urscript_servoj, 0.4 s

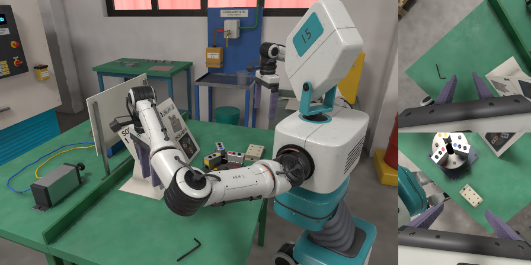R joints 128 44 -89 107 126 -107 13, 354 -180 241, 1 1 -100, 84 -55 0, 128. L joints 136 74 -107 96 106 -115 -75, 379 440 199, 0 0 -100, 99 -16 0, 50. Torso joints 278. Base. Camera -234 885 697, 61 -67 -42, -74 -67 -2
servoj([2.2399, 0.7612, -1.5505, 1.8671, 2.1933, -1.8592, 0.2186]) # right
rq_move(0) # right
servoj([2.3760, 1.2899, -1.8742, 1.6832, 1.8528, -2.0127, -1.3075]) # left
rq_move(156) # left
set_torso([0.278])
set_base([0.000, 0.000, 0.0000])

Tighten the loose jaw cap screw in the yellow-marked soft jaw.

servoj([2.3134, 0.8230, -1.6166, 1.8703, 2.2192, -1.8800, 0.1519]) # right
servoj([2.3771, 1.2871, -1.8736, 1.6806, 1.8531, -2.0149, -1.3075]) # left
set_torso([0.277])
set_base([0.000, 0.000, 0.0002])
